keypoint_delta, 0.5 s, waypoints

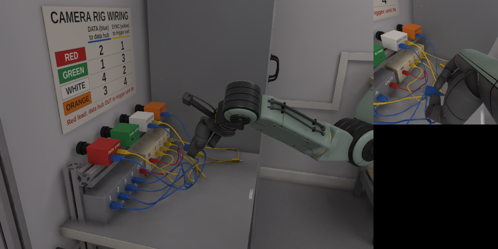R 12 350 714, -46 87 16, 22 -6 97, 4, tips 23 39 128, 24 70 131, 8 54 76, -13 52 68. Camera 512, 0 36 93, 100 0 0

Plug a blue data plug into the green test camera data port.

R479497512492492514495494504t501508497i501492495m500500500r500500500
